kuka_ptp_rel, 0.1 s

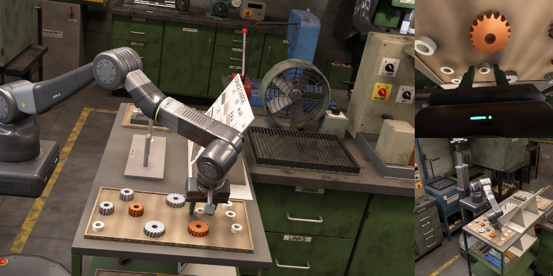R joints 30 68 31 21 95 55, 655 -318 26, -4 42 -91, -100 -9 0, 44. Torso joints 480. Base. Camera 540 -1416 737, 9 91 -41, 99 -3 13

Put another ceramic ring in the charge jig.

PTP_REL {A1 -0.01, A2 0.06, A3 -0.03, A4 0.00, A5 -0.03, A6 0.00}
